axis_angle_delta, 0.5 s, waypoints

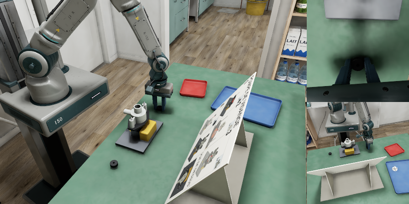R 403 276 18, 0 0 -100, -97 -26 0, 26. Camera 891 -442 674, -48 66 -59, 83 56 -4

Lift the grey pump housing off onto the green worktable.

position: 0.0 0.0 -0.2; rotation: -0.28 0.84 0.48 0.1; gripper: 4.2
